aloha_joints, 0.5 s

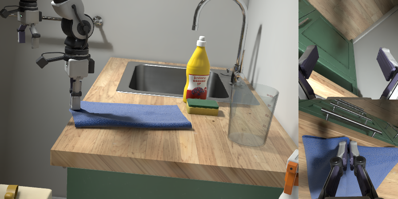R joints 150 -6 121 10 -29 16, 466 -224 40, 0 0 -100, 37 93 0, 3. L joints 147 0 97 0 -50 0, 563 249 107, 0 0 -100, 0 100 0, 96. Torso joints 606. Camera -123 -1124 412, 66 68 -31, 73 -68 9
[2.563, 0.000, 1.693, -0.002, -0.869, 0.001, 1.00, 2.621, -0.099, 2.112, 0.175, -0.509, 0.276, 0.03, 0.606]

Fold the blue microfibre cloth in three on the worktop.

[2.562, 0.000, 1.692, -0.002, -0.869, 0.001, 1.00, 2.622, -0.100, 2.112, 0.176, -0.512, 0.276, 0.25, 0.606]
